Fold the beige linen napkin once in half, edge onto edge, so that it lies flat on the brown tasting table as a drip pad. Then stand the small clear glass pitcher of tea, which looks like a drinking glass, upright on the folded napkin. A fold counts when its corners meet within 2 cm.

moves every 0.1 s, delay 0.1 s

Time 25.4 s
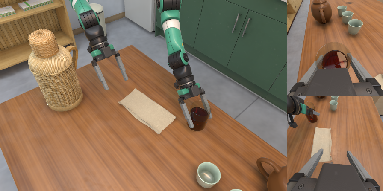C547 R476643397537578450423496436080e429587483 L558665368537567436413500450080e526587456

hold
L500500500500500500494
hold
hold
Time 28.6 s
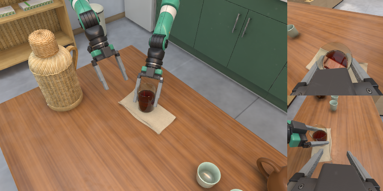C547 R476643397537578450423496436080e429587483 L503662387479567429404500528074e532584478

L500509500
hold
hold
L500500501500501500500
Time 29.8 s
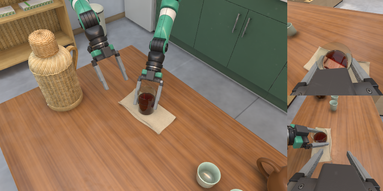C547 R476643397538578450423496436080e429587483 L503665387478567429404500529078e531585476

L501499501
L502493507
L505486514
L507478523
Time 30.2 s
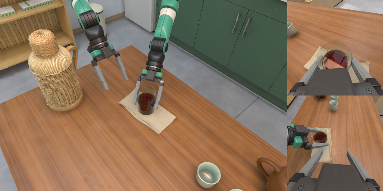C547 R476643397537578450423496436080e429587483 L504665388479567429404500529080e531585477

L509473529
L510470532
L511469533
L511468533
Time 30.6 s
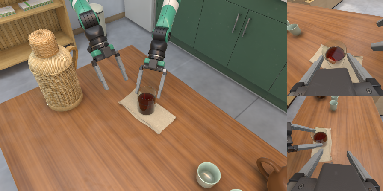C547 R476643397538578450423496436080e429587483 L506656397479567429404500529080e536580489

L510469533e521476533
L509474528e523478525
L507480520e525483514
L504488511e518490506
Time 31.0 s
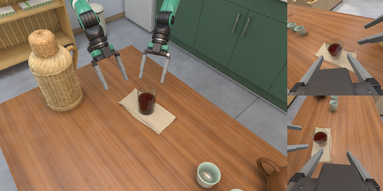C547 R476643397538578450423496436080e429587483 L510646408479567429404500529080e542572501

Le510495501
hold
hold
hold
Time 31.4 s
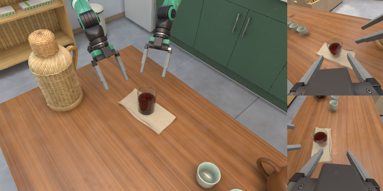C547 R476643397538578450423496436080e429587483 L511643411479567429404500529080e547570502

hold
hold
hold
hold
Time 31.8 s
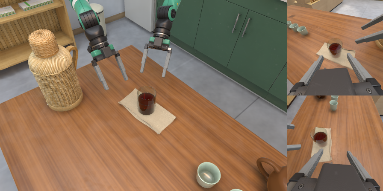C547 R476643397537578450423496436080e429587483 L511643411479567429404500529080e547570502

hold
hold
hold
hold
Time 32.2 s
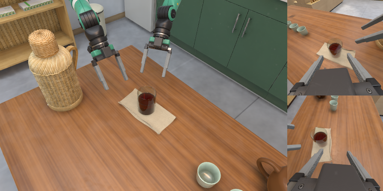C547 R476643397537578450423496436080e429587483 L511643411479567429404500529080e547570502

done
